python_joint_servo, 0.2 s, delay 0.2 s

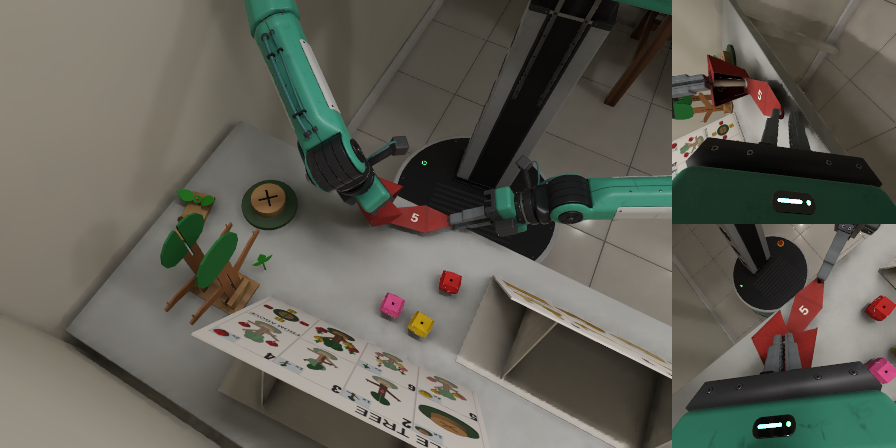R joints 47 50 -72 96 91 -83 77, 459 -239 112, -40 30 -87, 60 80 0, 5. L joints 31 28 -85 98 -149 21 -85, 411 -79 29, 23 -78 -58, -17 55 -82, 15. Torso joints 787. Base. Camera 918 -153 888, -42 -16 -89, -37 93 1
right.servo_j([0.823, 0.871, -1.261, 1.678, 1.597, -1.441, 1.337])
right.gripper.move(0.005)
left.servo_j([0.543, 0.497, -1.484, 1.717, -2.606, 0.366, -1.490])
left.gripper.move(0.015)
torso.move(0.787)
base.move(0.000, 0.000, 0.000)

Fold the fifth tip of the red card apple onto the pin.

right.servo_j([0.816, 0.864, -1.264, 1.665, 1.590, -1.434, 1.330])
right.gripper.move(0.000)
left.servo_j([0.559, 0.450, -1.472, 1.710, -2.603, 0.414, -1.482])
